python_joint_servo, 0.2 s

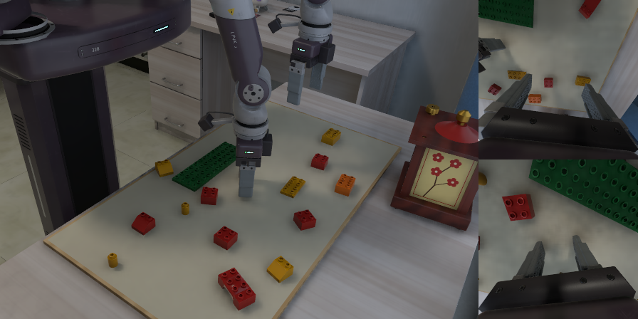R joints -34 60 23 79 0 18 -1, 403 46 27, 0 0 -100, -57 82 0, 54. L joints 10 31 23 106 0 20 -10, 414 251 169, 0 0 -100, 0 100 0, 94. Torso joints 751. Base. Camera 791 -567 583, -46 69 -57, 81 58 5
right.servo_j([-0.600, 1.048, 0.402, 1.382, 0.001, 0.310, -0.013])
right.gripper.move(0.054)
left.servo_j([0.172, 0.546, 0.396, 1.846, 0.001, 0.354, -0.173])
left.gripper.move(0.094)
torso.move(0.751)
base.move(0.000, 0.000, 0.000)

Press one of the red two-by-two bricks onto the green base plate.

right.servo_j([-0.603, 1.035, 0.402, 1.391, 0.001, 0.314, -0.010])
